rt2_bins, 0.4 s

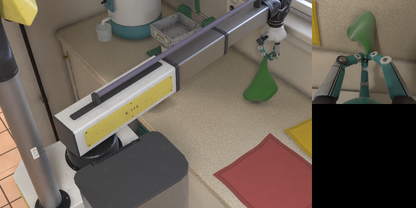R 173 -843 1079, 0 0 -100, 93 -36 0, 5, tips 0 -8 146, 9 8 148, -9 8 147. Camera -737 270 2114, 63 -39 -67, -57 -82 -6

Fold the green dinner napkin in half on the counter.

0 140 158 128 128 128 128 255 128 128 128 128 128 128 128 128 128
